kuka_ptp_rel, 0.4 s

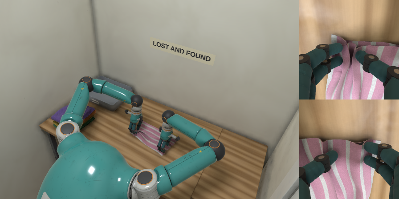R joints 123 62 -83 113 99 -83 -102, 469 -109 826, 0 0 -100, -100 2 0, 39, tips 0 -26 145, 12 31 146, -12 30 146. L joints 127 62 -89 111 -79 80 75, 475 108 824, 0 1 -100, 100 -2 0, 19, tips 0 18 145, 12 -18 146, -12 -17 146. Torso joints 329. Base. Camera -332 -502 1885, 65 42 -63, 57 -82 4

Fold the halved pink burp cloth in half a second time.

R: PTP_REL {A1 2.19, A2 0.21, A3 2.02, A4 -2.70, A5 2.99, A6 -3.20, A7 -2.14}
R: GRIP(61.6)
R: SET_thumb({thumb_x 0.0, thumb_y -13.8, thumb_z 1.0})
R: SET_index({index_x 0.0, index_y 9.3, index_z 1.0})
R: SET_middle({middle_x 0.0, middle_y 9.1, middle_z 1.0})
L: PTP_REL {A1 2.00, A2 0.55, A3 1.83, A4 -2.57, A5 2.59, A6 2.73, A7 -2.45}
L: GRIP(37.9)
L: SET_thumb({thumb_x 0.0, thumb_y 11.9, thumb_z -0.1})
L: SET_index({index_x 0.0, index_y -11.1, index_z 0.2})
L: SET_middle({middle_x 0.0, middle_y -13.0, middle_z 0.4})
